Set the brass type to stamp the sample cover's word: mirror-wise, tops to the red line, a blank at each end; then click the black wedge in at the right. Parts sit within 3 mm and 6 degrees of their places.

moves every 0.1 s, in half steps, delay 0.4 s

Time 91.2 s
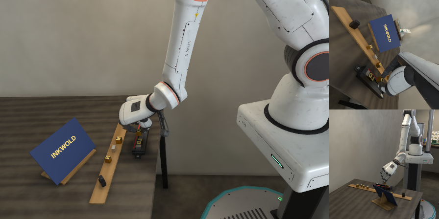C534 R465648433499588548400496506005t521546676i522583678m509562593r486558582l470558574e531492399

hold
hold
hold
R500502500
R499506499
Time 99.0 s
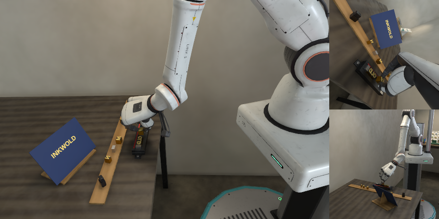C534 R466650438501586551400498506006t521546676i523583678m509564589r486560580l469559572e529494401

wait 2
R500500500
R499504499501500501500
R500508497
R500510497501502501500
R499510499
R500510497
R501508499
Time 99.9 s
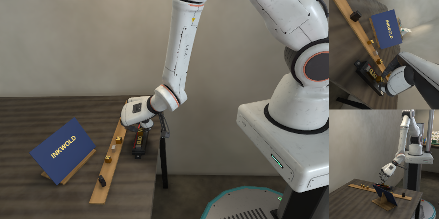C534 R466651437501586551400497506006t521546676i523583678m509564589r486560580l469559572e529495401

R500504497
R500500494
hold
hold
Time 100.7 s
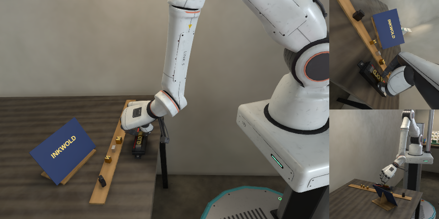C534 R466654436501586552400497507006t521546676i523583678m509564589r486560580l469559572e525498401

R501498499t500498500i500501500
Rt500498500i499502500
R501496499t500496500i499505500m500499502r500499501l500499501
R500488503t500491500i499511500m500497505r500499502l501498505
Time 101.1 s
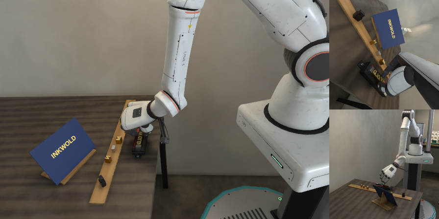C534 R466654436501586552400497507008t521545677i523584678m509564589r486560580l469559572e525498401

R497478508499498501500t500493500i499511500m500496508r500498509l500498504
R485474522499492501500t500496500m500499510r500498507l501498508
R476478536497484500500m500500506r500499504l500499505
R472484543497476500500m500500505r500500503l500500504
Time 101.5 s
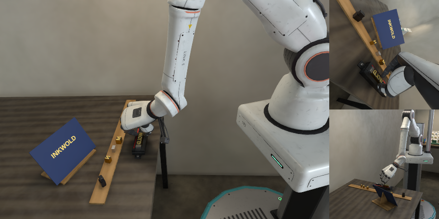C534 R466654436501586552400497507013t521541677i522587678m509563590r486560580l469559573e525497400

R476490542494470500500m499500503r500501504l501500502
R480496537494470500500m499500503r500500503l501500502
R483498535494472500500m500501503r500500503l501500502
R483498532494472500500m500501503r500499502l500500502
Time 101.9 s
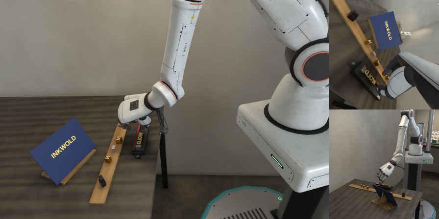C534 R461649441496586551400496498022t521536677i522597678m509561600r486558588l469556581e529495404

R485498531494472500500r500499502l500499502
R485498528494474500500
R485500528494474500500
R483500529494472500500l501500500
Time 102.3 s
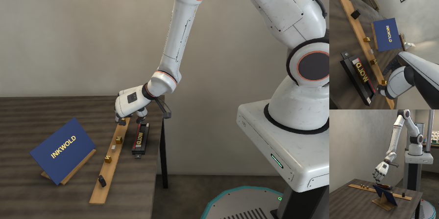C534 R455648450485588546404497474022t521536677i522597678m509561604r486558592l470556584e533496416

R483500529494474500500
R483500532496474498500
R480500535496474498500
R479502533496476498500
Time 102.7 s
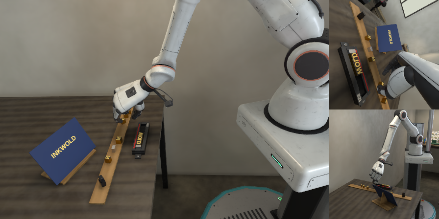C534 R451648455478589540410497457022t521536677i522597678m509561605r486557593l469555585e534497422

R482506530496482498500
R489508521497488500500
R494508511500494500500
R497504503500498500500
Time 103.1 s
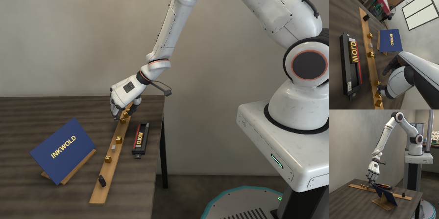C534 R446649462472590533420497440022t521536677i522597678m509561605r486557593l470555585e534502429

R500500500
hold
hold
hold
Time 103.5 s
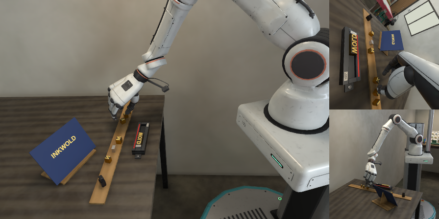C534 R443651466471591529425497434022t521536677i522597678m509561605r486557593l470555585e532508434

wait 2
R502510496t500505500i499494500
R502522496500502500500
R503526497t500505500i500494500
R501518499t500504500i501493500
R501508499t500504500i501493500
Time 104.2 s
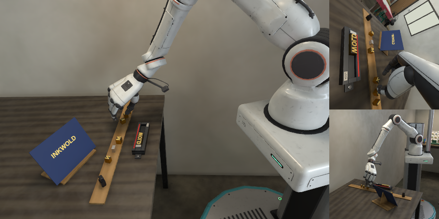C534 R443651466471591529425497434022t521536677i522597678m509561605r486557593l470555585e532509435

Rt500504500i501493500
Rt500504500i500493500
Rt500504500i501493500
Rt500502500i500496499
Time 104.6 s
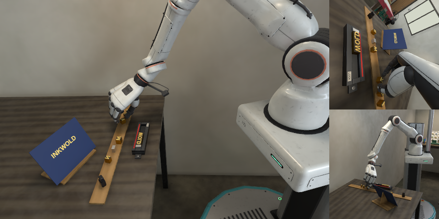C534 R443656466471591529425497434013t521542677i522591679m509561605r486557593l470555585e530511436

Rt501508498i502491497m500500498r500500498l500500498
Rt501514496i502487495m500499495r500500496l501500496
R501496499t501516495i502485494r500500496
R501486499t501517495i502483494m500500495r500500496l501501496
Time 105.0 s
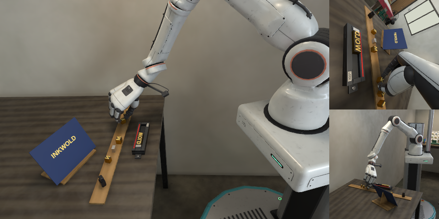C534 R443656466471591529425497434007t521545677i522584679m509562605r486557593l470555585e530512436

R503472497501498501500m500500495r500500496l501501496
R512460492501482501500i503484495r500500496
R520452487500464500500m500500496r500501496l500501497
R528462483499446499500m500500496r499501496l500501497
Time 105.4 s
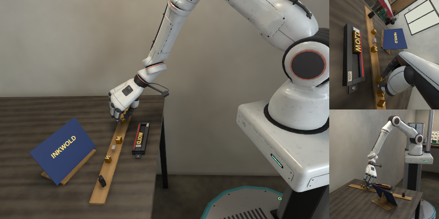C534 R443656466471591529425497434005t521546677i522583678m509561601r486557590l470556581e530512436

R529478481500430497500
R530490483500424497500m500500496r499501497l500501497
R529494484499422499500
R527498485499424499500t502516496m500501497r500502498l500501498
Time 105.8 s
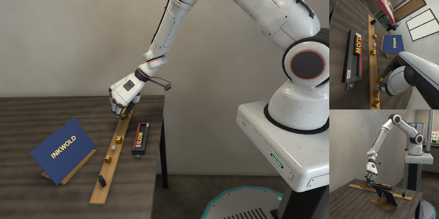C534 R445649464466591526434497425005t521546677i523582678m509561596r487557585l470557577e534507435

R525500485500424497500
R522498485500422497500m500502498r500502499l500501499
R522500485500422497500
R520502484502424496500t502516495r499502499
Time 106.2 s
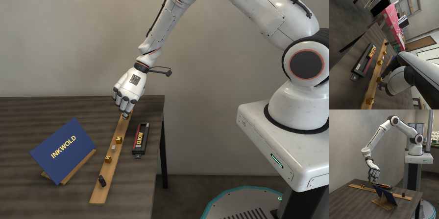C534 R451645459458590505484498401005t521546677i523582679m509562592r486558581l469558574e533513440

R519502482502422496500
R518502481500422497500
R518502478500422497500
R519504477501424499500
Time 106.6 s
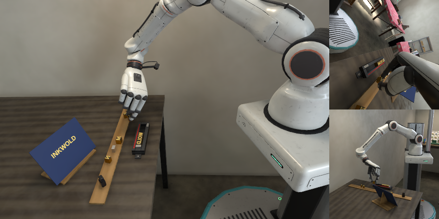C534 R456645455462590481540498409006t521546677i523583679m509564589r486560580l469559573e527524441

R519506474501426499500
R521508475501438499500
R519510477501452499500
R515514484503474500500
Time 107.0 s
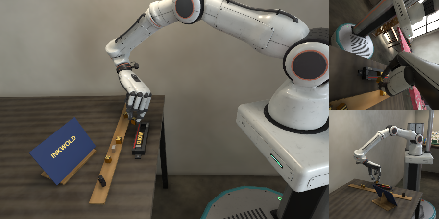C534 R461645451479591464584498446006t521546677i523583679m509564589r485561580l469560572e518535437

R509514489503490500500
R504508496
hold
hold
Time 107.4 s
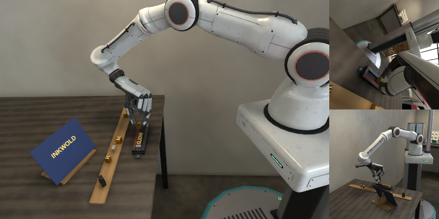C534 R466648446498591458599498489006t521546677i523583679m509564589r485561580l469560572e513536429

hold
hold
hold
hold
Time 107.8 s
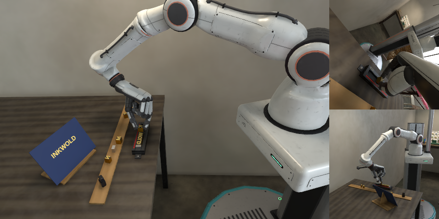C534 R467650444500591459600498494006t521546677i523583679m509564589r485561580l469560572e512536428

R504500499501502499500
R506504497500502497500
R506506497
R506508497499502499500
R503510497
R501510499
R502504496t503516496
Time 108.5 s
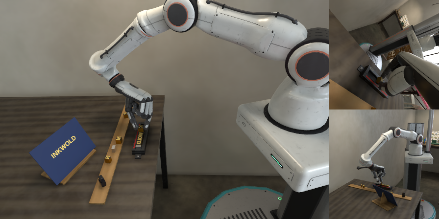C534 R467651444500591459600496493006t521546677i523583679m509564589r485561580l469560572e512537428

R503502494
R503500494
hold
hold
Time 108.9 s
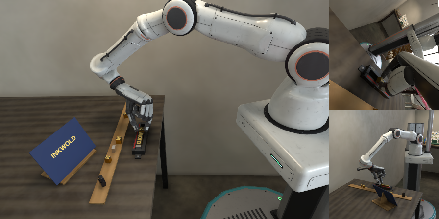C534 R467653444501591459600495492006t521546677i523583679m509564589r485561580l469560572e512539428

Rt502514496i501487496
R502498496t501506499i501494499
Rt500499500i500501500
hold
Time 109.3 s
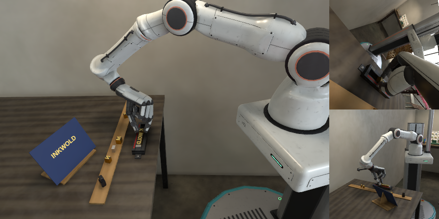C534 R467654443501591459600496492006t522546677i523582679m509564589r485561580l469560572e512539428

Rt500498500i500501499
R501496499t500498500i500502500
R500486497t500495500i499505500m500500501r500500501l500500501
R497476491500504500500t500491500i499511500m500500503r500500504l500500504
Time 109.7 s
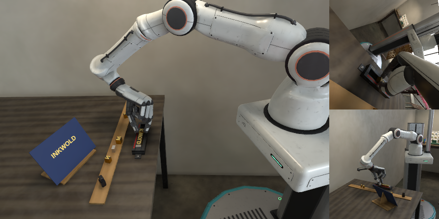C534 R467654443501591459600496492007t522545677i523583679m509564589r485561580l469560572e511539428

R488474478500524500500i499511499m500498510r500499506l501497507
R480478467500548500500t500496500m500499506r501495507l501498504
R479486462499568501500m499499510r500497508l501497507
R482492463497578503500i499501500m499500508
